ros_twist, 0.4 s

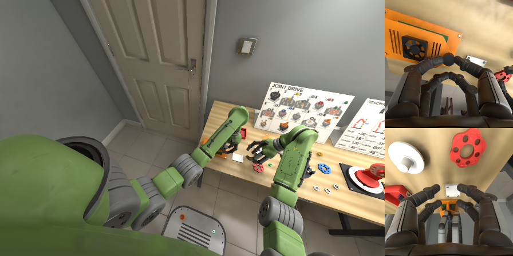R 516 -161 61, -1 46 -89, -100 -3 0, 31, tips 19 -24 147, 18 24 146, -18 23 146, -18 -23 147. L 502 -31 60, -7 -3 -100, 29 -96 0, 18, tips 19 16 146, 18 -18 146, -18 -5 145, -18 4 146. Base. Camera 104 25 701, 58 22 -79, 35 -94 0

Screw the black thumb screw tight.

right_twist: {linear: {x: 0.000, y: 0.000, z: 0.000}, angular: {x: 0.00, y: 0.00, z: 0.00}}
right_gripper: {position: 0.031}
right_thumb: {thumb_x: 0.000, thumb_y: 0.000, thumb_z: 0.000}
right_index: {index_x: 0.000, index_y: 0.000, index_z: 0.000}
right_middle: {middle_x: 0.000, middle_y: 0.000, middle_z: 0.000}
right_ring: {ring_x: 0.000, ring_y: 0.000, ring_z: 0.000}
left_twist: {linear: {x: 0.000, y: 0.008, z: 0.002}, angular: {x: 0.01, y: 0.00, z: -0.33}}
left_gripper: {position: 0.003}
left_thumb: {thumb_x: 0.000, thumb_y: 0.000, thumb_z: 0.000}
left_index: {index_x: 0.000, index_y: 0.000, index_z: 0.000}
left_middle: {middle_x: 0.000, middle_y: 0.000, middle_z: 0.000}
left_ring: {ring_x: 0.000, ring_y: 0.000, ring_z: 0.000}
cmd_vel: {linear: {x: 0.000, y: 0.000}, angular: {z: 0.000}}
